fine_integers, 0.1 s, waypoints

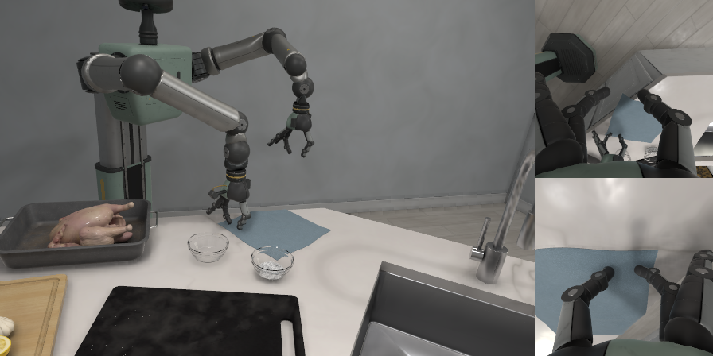R 565 -166 19, 2 0 -100, -98 22 -2, 29, tips 0 -23 145, 23 98 133, 0 23 147, -23 103 129. L 596 185 174, 0 0 -100, 100 -4 0, 40, tips 0 30 145, 23 -103 129, 0 -28 147, -23 -103 129. Camera 1136 -1055 593, -43 82 -37, 87 49 7
56538,-16640,1873,-19522,24427,-141,2855,0,-2319,14542,2303,9810,13310,0,2306,14679,-2303,10297,12864,59602,18477,17388,-22683,-21706,-67,3964,0,2978,14490,2303,-10273,12894,0,-2756,14674,-2303,-10273,12894

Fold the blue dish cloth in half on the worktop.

55500,-17809,1589,-20293,23819,-257,3131,0,-2289,14538,2303,10269,12860,0,2555,14790,-2303,10213,12968,59651,18521,17362,-22676,-21703,-85,3989,0,2904,14479,2303,-10322,12927,0,-2813,14691,-2303,-10322,12927
